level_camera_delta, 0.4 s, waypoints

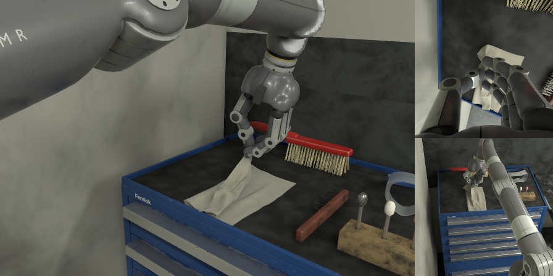R 103 268 763, -18 95 26, 83 29 -48, 0, tips 0 -10 174, 30 5 177, 0 12 178, -30 5 176. Camera 1321, 0 32 95, 100 -1 0

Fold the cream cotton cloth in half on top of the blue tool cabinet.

R543519490513499508500t500504498i500500500m500495498r500501500
